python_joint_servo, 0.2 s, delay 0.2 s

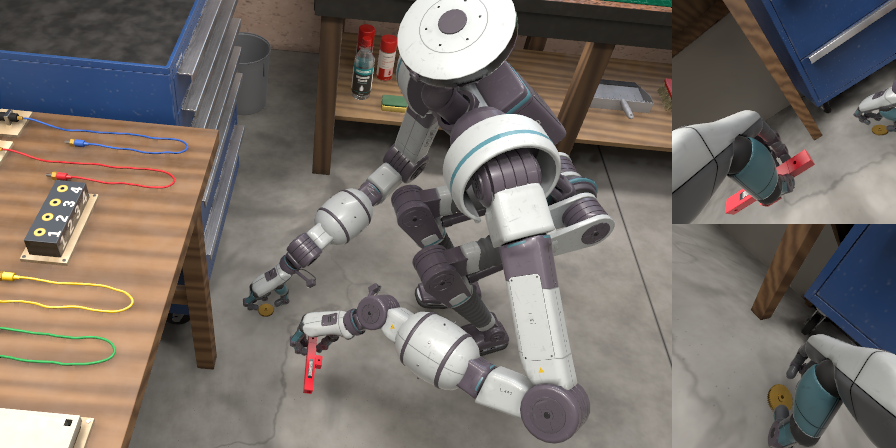R joints 41 22 -32 95 -10 -45 40, 630 -132 27, 3 -1 -100, 100 7 3, 30, tips 24 23 135, 24 93 137, 9 54 93. L joints 37 57 -37 133 -2 -51 55, 556 198 277, 16 -5 -99, -95 25 -17, 16, tips 22 -39 153, 31 -75 154, 5 -76 153. Torso joints 29. Base. Camera 801 1134 1734, -20 -67 -72, -97 21 7
right.servo_j([0.712, 0.385, -0.551, 1.651, -0.173, -0.786, 0.706])
right.gripper.move(0.030)
right.move_thumb(0.024, 0.023, 0.135)
right.move_index(0.024, 0.093, 0.137)
right.move_middle(0.009, 0.054, 0.093)
left.servo_j([0.648, 1.000, -0.638, 2.324, -0.042, -0.887, 0.956])
left.gripper.move(0.016)
left.move_thumb(0.022, -0.039, 0.153)
left.move_index(0.031, -0.075, 0.154)
left.move_middle(0.005, -0.076, 0.153)
torso.move(0.029)
base.move(0.000, 0.000, 0.000)

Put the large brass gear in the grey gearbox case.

right.servo_j([0.713, 0.378, -0.548, 1.617, -0.181, -0.757, 0.709])
right.gripper.move(0.029)
right.move_thumb(0.024, 0.024, 0.134)
right.move_index(0.024, 0.092, 0.136)
left.servo_j([0.648, 1.000, -0.638, 2.325, -0.042, -0.888, 0.955])
left.gripper.move(0.001)
left.move_thumb(0.025, -0.066, 0.144)
left.move_index(0.029, -0.059, 0.148)
left.move_middle(0.006, -0.066, 0.149)
